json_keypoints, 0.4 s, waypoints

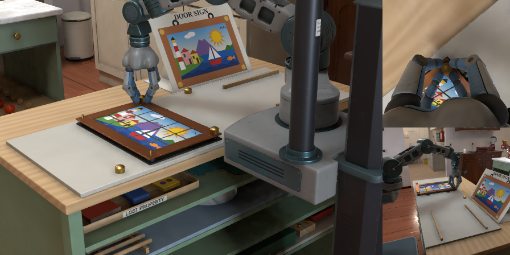R 659 59 849, 0 0 -100, -99 -10 0, 25, tips 0 -22 157, 23 0 157, 0 22 157, -23 0 157. Base. Camera -838 1086 1493, 72 -58 -38, -64 -77 -2
{"arm": {"points": [658.9, 59.4, 969.4, 681.6, 61.7, 849.5, 636.6, 57.2, 849.4], "thumb": [0.0, -22.3, 157.0], "index": [23.0, 0.0, 157.2], "middle": [0.0, 21.9, 157.4], "ring": [-23.2, 0.0, 157.2]}, "base": [0.0, 0.0, 0.000]}

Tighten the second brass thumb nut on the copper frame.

{"arm": {"points": [659.0, 59.4, 969.5, 672.1, 56.5, 849.5, 646.4, 62.1, 849.5], "thumb": [0.0, -16.7, 154.6], "index": [13.1, 0.0, 152.9], "middle": [0.0, 11.9, 153.2], "ring": [-13.6, 0.0, 153.2]}}
